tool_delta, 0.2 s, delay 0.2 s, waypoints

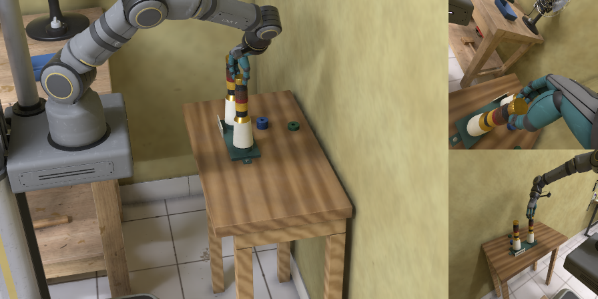R 2 904 1684, 0 100 -1, -51 0 86, 25, tips 13 21 104, 20 58 105, 5 58 105. Base. Camera 1129, -2 55 83, 100 5 0

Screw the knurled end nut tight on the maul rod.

R500500499499500563485t502521493i498489497m500488496 B500500500
